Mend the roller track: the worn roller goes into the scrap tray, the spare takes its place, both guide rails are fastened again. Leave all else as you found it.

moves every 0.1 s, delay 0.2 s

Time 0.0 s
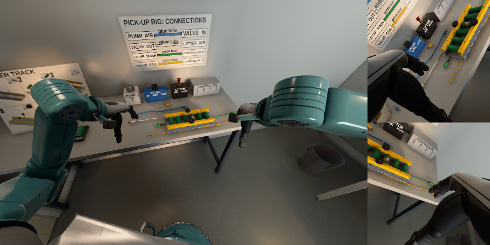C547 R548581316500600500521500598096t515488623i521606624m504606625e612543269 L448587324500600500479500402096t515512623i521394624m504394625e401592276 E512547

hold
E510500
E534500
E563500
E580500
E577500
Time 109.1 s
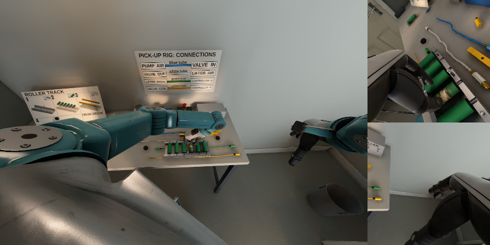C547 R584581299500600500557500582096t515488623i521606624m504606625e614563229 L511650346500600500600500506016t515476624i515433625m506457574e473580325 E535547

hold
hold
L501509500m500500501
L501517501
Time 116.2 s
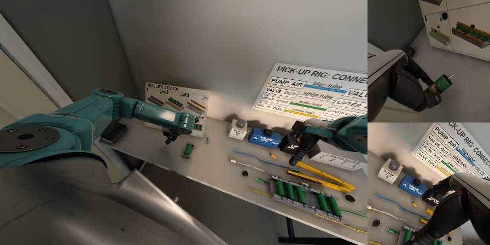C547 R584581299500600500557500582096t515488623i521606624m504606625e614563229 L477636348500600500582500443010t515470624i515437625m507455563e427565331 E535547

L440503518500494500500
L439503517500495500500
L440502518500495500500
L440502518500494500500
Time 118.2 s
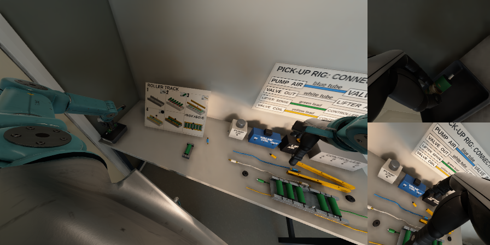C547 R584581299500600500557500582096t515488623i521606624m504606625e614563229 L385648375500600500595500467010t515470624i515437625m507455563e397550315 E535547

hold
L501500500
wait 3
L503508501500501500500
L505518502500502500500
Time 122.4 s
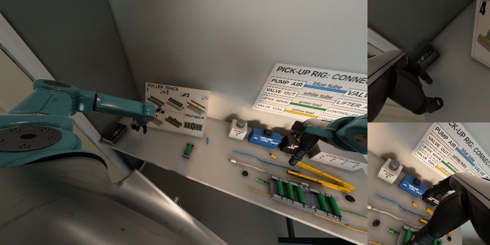C547 R584581299500600500557500582096t515488623i521606624m504606625e614563229 L444640361500600500593500464020t515477624i515429626m506456574e411557326 E535547

L563500484
L563500484e550518513
L563500484e553516510
L562500484e554515506
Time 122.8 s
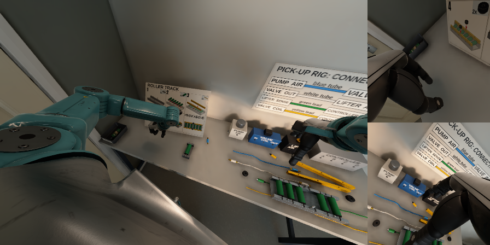C547 R584580299500600500557500582096t515488623i521606624m504606625e614563229 L471640354500600500594500465020t515477624i515429626m506456574e430565332 E535547

L560501484e554514501
L554505485e551513497
L547510487e546512493
L533518491e535512491
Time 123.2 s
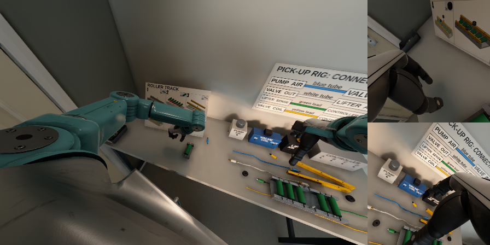C547 R584581299500600500557500582096t515488623i521606624m504606625e614563229 L497641347500600500594500465020t515477624i515429626m506456574e453572333 E535547

L520524495
L508524498
L502518500
L500510500
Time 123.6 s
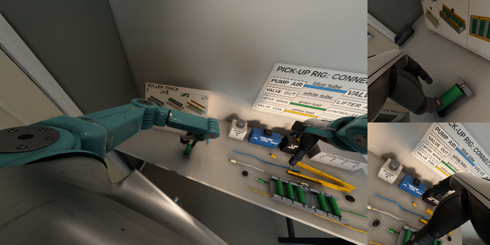C547 R584581299500600500557500582096t515488623i521606624m504606625e614563229 L507650345500600500594500465020t515477624i515429626m506456574e465577329 E535547

hold
hold
L500500500
L500502500
L500509500
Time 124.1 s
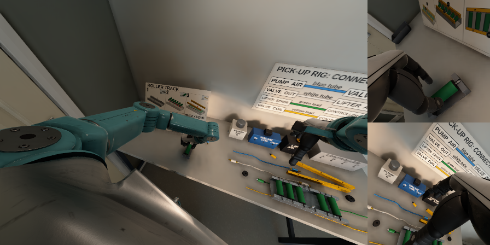C547 R584581299500600500557500582096t515488623i521606624m504606625e614563229 L507652345500600500593500464020t515477624i515429626m506456574e465578328 E535547

L500517500
L500519500
L500515500
L500508500
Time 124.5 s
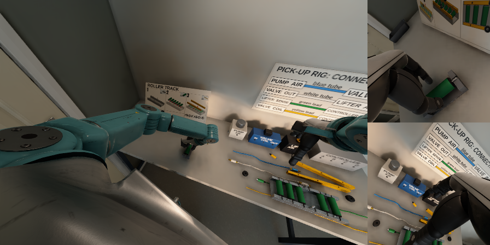C547 R584581299500600500557500582096t515488623i521606624m504606625e614563229 L507659345500600500594500465020t515477624i515429626m506456574e467580326 E535547

hold
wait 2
Lt500495500i500506500
hold
L500501500t500495500i500506500
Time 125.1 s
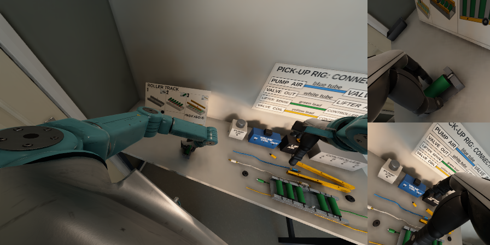C547 R584581299500600500557500582096t515488623i521606624m504606625e614563229 L507660345500600500593500464020t515477624i515429626m506456574e467581326 E535547

Lt500496500i500506500
Lt500496500i500502500
Lt500500499i500503499
Lt501496499i501507498
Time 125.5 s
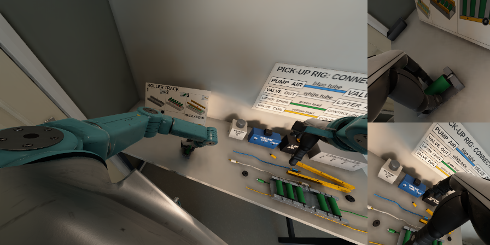C547 R584581299500600500557500582096t515488623i521606624m504606625e614563229 L507661345500600500593500464011t515472624i515435626m506456574e467582326 E535547

Lt501492498i502511497m500500497
Lt501489498i502512497
Lm500500497
Lm500500497
Lt501490497m500500497
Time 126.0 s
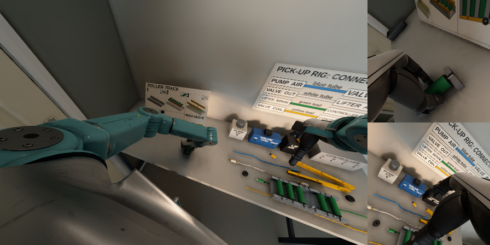C547 R584581299500600500557500582096t515488623i521606624m504606625e614563229 L507661345500600500593500464010t515471624i516437626m506456571e467582326 E535547

Lm500500497
hold
Lm500500497
L500496500
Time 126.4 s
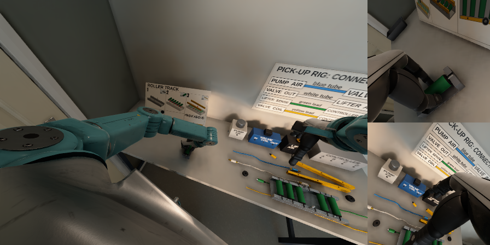C547 R584581299500600500557500582096t515488623i521606624m504606625e614563229 L507661345500600500593500464010t515471624i516437626m506456568e467582326 E535547

L500491500m500500497
L500483500
L500476500m500499498
L501471500e495486510
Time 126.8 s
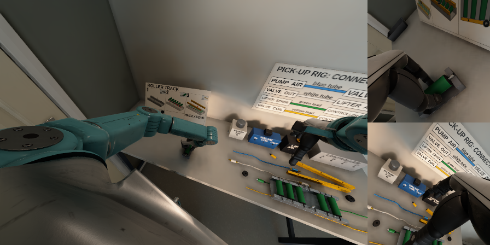C547 R584581299500600500557500582096t515488623i521606624m504606625e614563229 L507657344500600500593500464010t515471624i516437626m506456564e466580327 E535547

L502468499e497485510
L505471497e499488507
L508477495
L508486494
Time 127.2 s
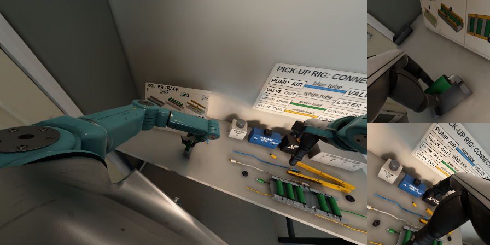C547 R584581299500600500557500582096t515488623i521606624m504606625e614563229 L508645344500600500593500464010t515471624i516437626m506455563e464574331 E535547

L504494497
hold
L500500500
L500500500
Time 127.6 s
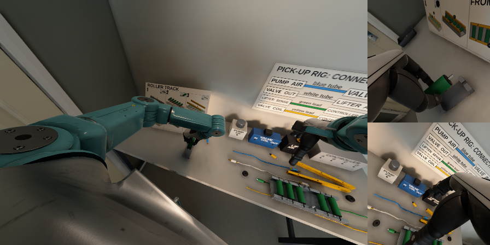C547 R584580299500600500557500582096t515488623i521606624m504606625e614563229 L510640342500600500593500464010t515471624i516437626m506455563e465573331 E535547

B500498500
B501493499
B503485499
B505477498
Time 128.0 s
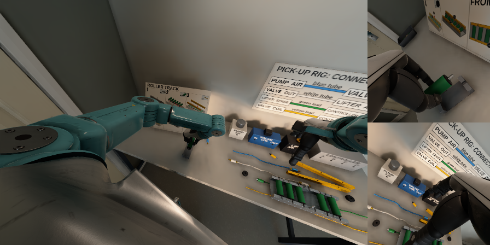C547 R585580299500600500557500582096t515488623i521606624m504606625e615563229 L510640342500600500593500464010t515471624i516437626m506455563e466573331 E535547

B506470498
B507464497
B508458497
B509452497
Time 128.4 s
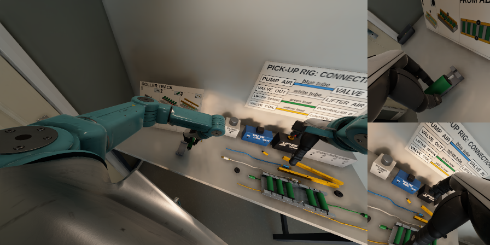C547 R585580299500600500557500582096t515488623i521606624m504606625e613563230 L510640342500600500593500464010t515471624i516437626m506455563e463573332 E535547

B510447496
B511443496
B511439496
B512436495
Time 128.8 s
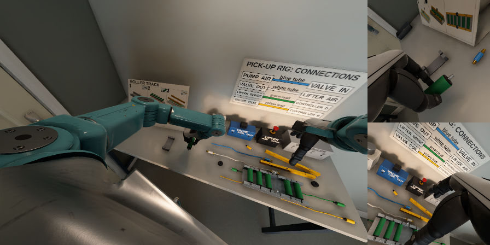C547 R584580299500600500557500582096t515488623i521606624m504606625e611563230 L510640342500600500593500464010t515471624i516437626m506455563e462573332 E535547

B513434495
B513433495
B513432495
B512432495
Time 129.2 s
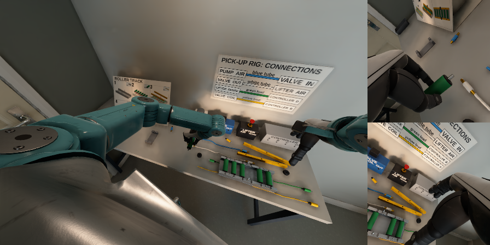C547 R584581299500600500557500582096t515488623i521606624m504606625e614563229 L510640342500600500593500464010t515471624i516437626m506455563e465573331 E535547

B512434495
B512436495
B512438496
B511442496
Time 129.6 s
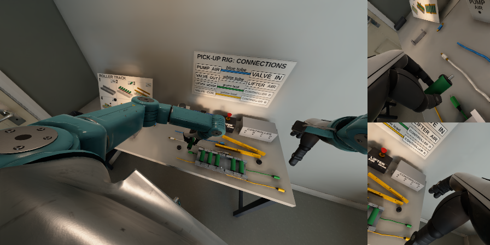C547 R584580299500600500557500582096t515488623i521606624m504606625e614563229 L510640343500600500593500464010t515471624i516437626m506455563e465573331 E535547

B510446496
B509451496
B508457497
B507463497
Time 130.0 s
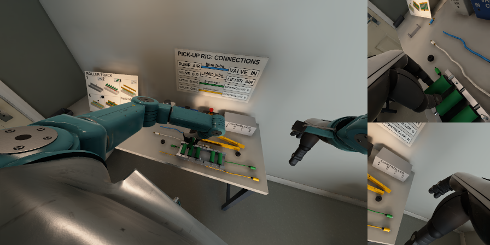C547 R584581299500600500557500582096t515488623i521606624m504606625e614563229 L510640343500600500593500464010t515471624i516437626m506455563e465573331 E535547

B506470498
B505477498
B503484499
B502491500
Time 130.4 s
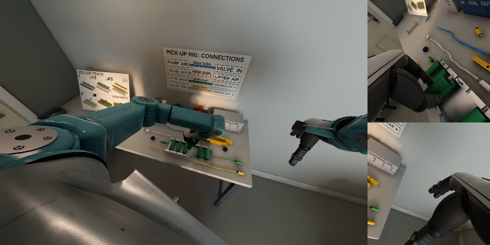C547 R584581299500600500557500582096t515488623i521606624m504606625e614563229 L510640343500600500593500464010t515471624i516437626m506455563e465573331 E535547

hold
hold
hold
hold
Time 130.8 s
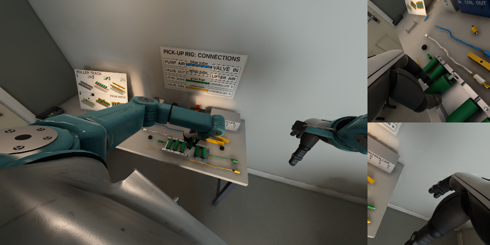C547 R584581299500600500557500582096t515488623i521606624m504606625e614563229 L510640342500600500593500464010t515471624i516437626m506455563e465573331 E535547

hold
L500508501500497500500
L499516502500495500500
L499519501500495500500
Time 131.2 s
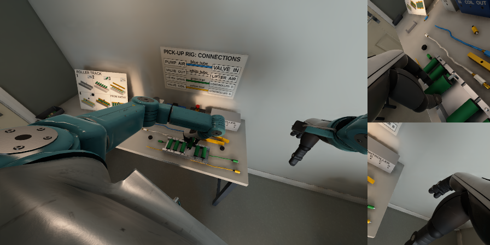C547 R584580299500600500557500582096t515488623i521606624m504606625e614563229 L510643343500600500594500467010t515471624i516437626m506455563e466574330 E535547

L500519500500497500500
L500516500500498500500
L500512499
hold
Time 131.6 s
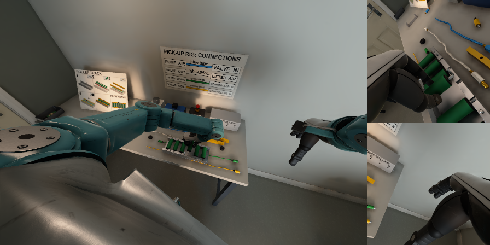C547 R584580299500600500557500582096t515488623i521606624m504606625e614563229 L510649343500600500596500471010t515471624i516437626m506455563e468578328 E535547

L500501500
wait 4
L499500500
hold
hold
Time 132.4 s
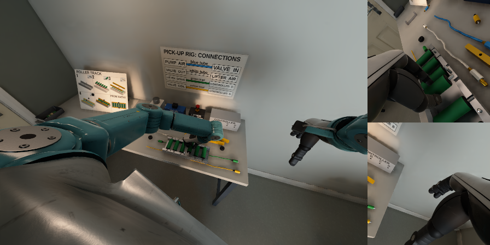C547 R584580299500600500557500582096t515488623i521606624m504606625e614563229 L510651343500600500596500471010t515471624i516437626m506455563e468578327 E535547

hold
L500501500
L499503501500499500500
L499505501
L500505500
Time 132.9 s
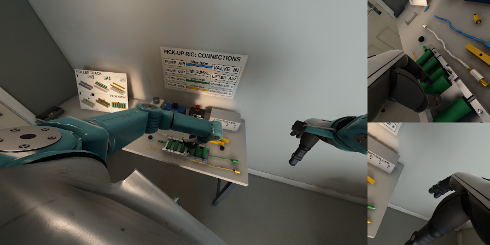C547 R584580299500600500557500582096t515488623i521606624m504606625e614563229 L509652343500600500596500472010t515471624i516437626m506455563e468579327 E535547

L500506500
L500506500498500501500
L500505500496500501500
L500504501495500501500
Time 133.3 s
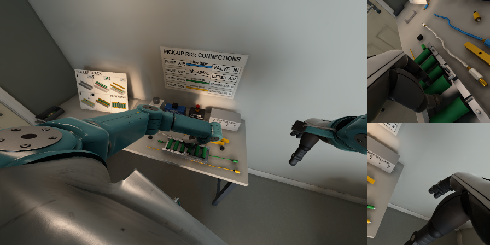C547 R584580299500600500557500582096t515488623i521606624m504606625e614563229 L509654343499600499596500472010t515471624i516437626m506455563e469580326 E535547

L500504501496500501500
L501503501t502489498
L500502501501500500500
L500502500503500499500
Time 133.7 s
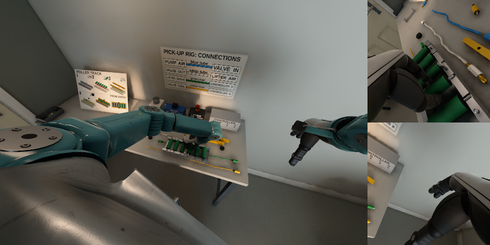C547 R584580299500600500557500582096t515488623i521606624m504606625e614563229 L509656343498600493596500472010t516471624i516437626m506455563e470580326 E535547

L500503499504500498500
L499504499505500499500
L499503499504500499500
hold
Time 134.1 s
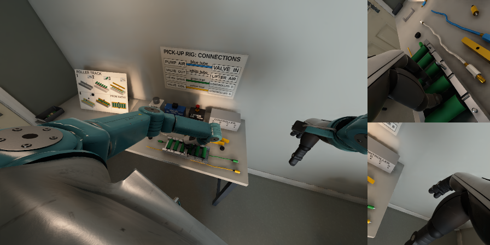C547 R584580299500600500557500582096t515488623i521606624m504606625e614563229 L509657343500600499596500472010t516471625i516437626m506455563e469581325 E535547

hold
Lt501492498i501508498
Lt500497499i500503499
Lt500501500i500499500
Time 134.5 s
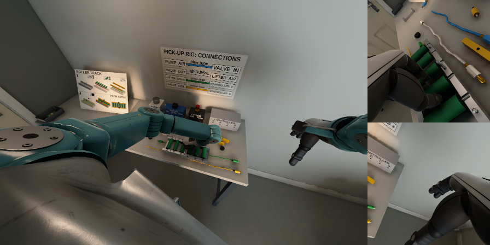C547 R584580299500600500557500582096t515488623i521606624m504606625e614563229 L509657343501600500596500472010t516471625i516437626m506455563e469581325 E535547

Lt500501500i500499500
Lt500502500i500498500
Lt500502500i500498500
Lt500504500i500495500m500500502
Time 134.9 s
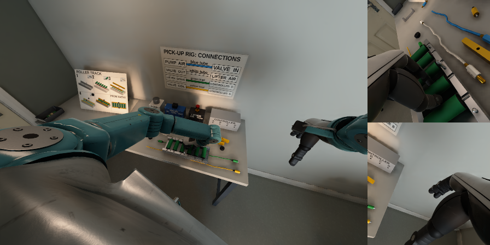C547 R584580299500600500557500582096t515488623i521606624m504606625e614563229 L509657343501600500596500472013t516473625i516435626m506455563e469581325 E535547

Lt500502500i500496500m500499504
Lm500502507
Li500500499m500502508
L500499500m500502504
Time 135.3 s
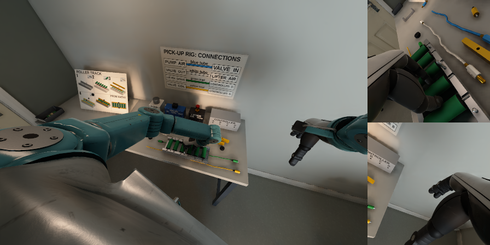C547 R584580299500600500557500582096t515488623i521606624m504606625e614563229 L509657343501600500596499472017t516475625i516431626m506455567e469581325 E535547

L500493500t499500500i499500500m500500502
L500486500m500500502
L500479501e497489508
L502475502
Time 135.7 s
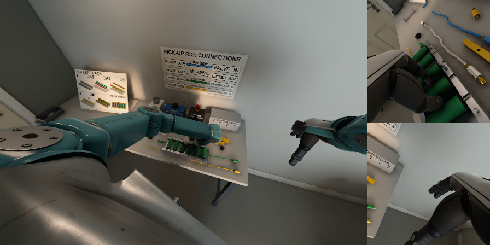C547 R584580299500600500557500582096t515488623i521606624m504606625e614563229 L509653343501600500596499472017t515475625i515431626m506457573e468580326 E535547

L505476505m500499501
L507482507
L506490504
hold
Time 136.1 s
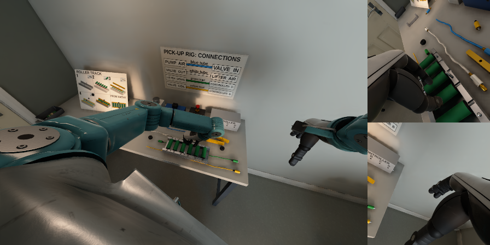C547 R584581299500600500557500582096t515488623i521606624m504606625e614563229 L511644345501600500596499472017t515475625i515431626m506456574e468575329 E535547

L500500500
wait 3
L500500500t500501500i500499500m500500501
Lt500509502i501489502m499499510
Lt500522502i502478502m498486535
Lt500530499i504474499m497463546
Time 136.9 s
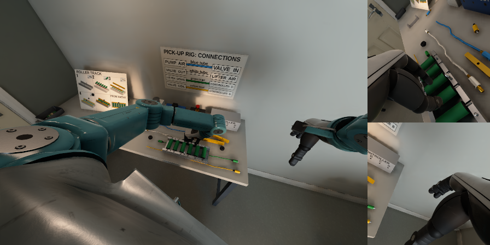C547 R584581299500600500557500582096t515488623i521606624m504606625e614563229 L512644345501600500596500472021t515478625i515427626m506457577e469575329 E535547

Lt501527496i504476496m498443536
Li504485496m500458515
Li503492498m501475501
Lm501489500
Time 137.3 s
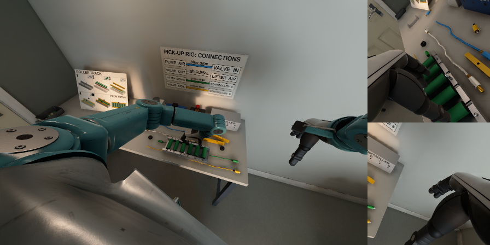C547 R584581299500600500557500582096t515488623i521606624m504606625e614563229 L512644345501600500596500472088t515508624i519399625m503411625e469575329 E535547

Lt500501500m500493500
hold
L501497501t500489502i500510502m500507500
L503491503t500483502i500516502m500512500
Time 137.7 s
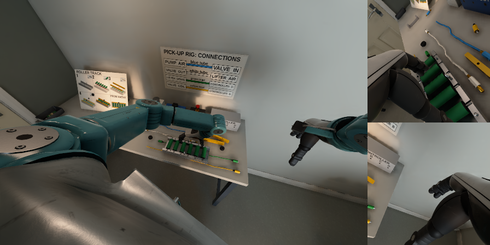C547 R584581299500600500557500582096t515488623i521606624m504606625e614563229 L512644345501600500596500472096t515513623i522394624m504394625e469575329 E535547

L509488508500507500500t500488501i500515501m500512500
L519492517500521500500t500490500i500510500m500512500
L525497523500534500500t500491500i500510500m500512500
L525499524500542500500t500490500i500511500m500512500e504484507
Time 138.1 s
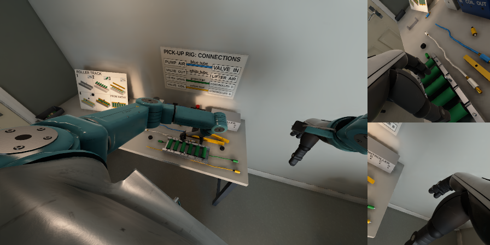C547 R584581299500600500557500582096t515488623i521606624m504606625e614563229 L515641348501600500593499464074t516498625i521410626m504407625e471572330 E535547

L524501522500545500500t500490500i500510500m500512500
L523503522501546500500t500491500i500511500m500512500
L521508520501546500500t500491500i500512500m500512500
L519515518500546499500t500491500i500507500m500505500e486495506
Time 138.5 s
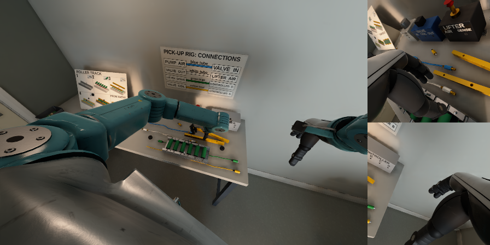C547 R584580299500600500557500582096t515488623i521606624m504606625e614563229 L525641358500600500556500417048t515486625i521423626m504422625e471567333 E535547

L514522514500543499500t500491500i500505500m500505500e486498504
L509525508500536499500t500497499i500504499
L504525504500526499500t500498500i500502500m500502500
L501521501500515499500t500498500m500502500
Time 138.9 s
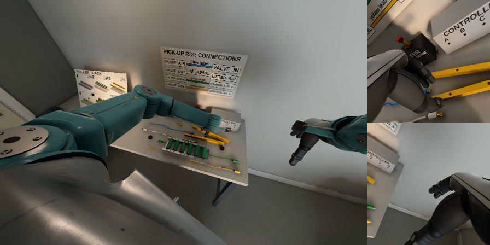C547 R584581299500600500557500582096t515488623i521606624m504606625e614563229 L533648365499600500494500400028t515475625i521433626m504431626e466566334 E535547

L499514500500507500500i500499500m500501500
hold
L500502500
L500500500500500499500
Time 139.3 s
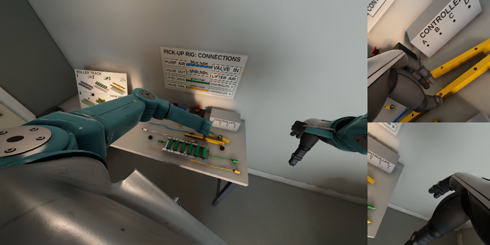C547 R584581299500600500557500582096t515488623i521606624m504606625e614563229 L533655365499600500474500403025t516473625i521434626m504434626e465569333 E535547

hold
L500500500
L500504500
L500512500
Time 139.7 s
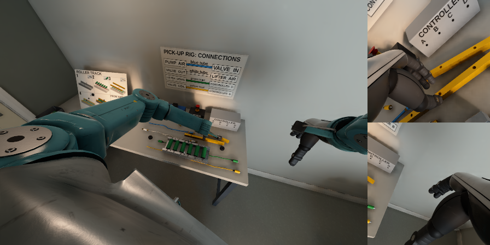C547 R584581299500600500557500582096t515488623i521606624m504606625e614563229 L533655365500600500474500403025t516473625i521434625m504434626e464569333 E535547

L500516500
L500515500
L500511500
hold
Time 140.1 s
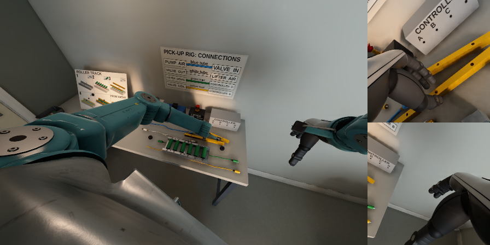C547 R584581299500600500557500582096t515488623i521606624m504606625e614563229 L533660365500600500474500403025t516473625i521434625m504434626e466572331 E535547

hold
L500500500
hold
Lt500494500i500505500m500505500
L500501500
Lt500494500i500505500m500506500
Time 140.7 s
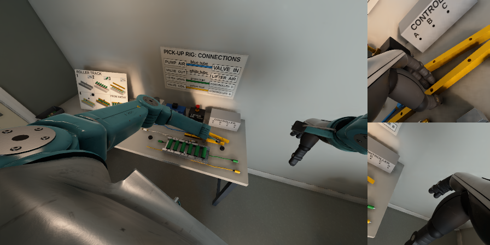C547 R584581299500600500557500582096t515488623i521606624m504606625e614563229 L533662365500600500474500403022t516472625i521435626m504435626e467573331 E535547

Lt499494500i500506500m500506500
Lt499495500i500505500m500506500
Lt500499499i500506499m500501499
Lt501493497i499503498m500502498
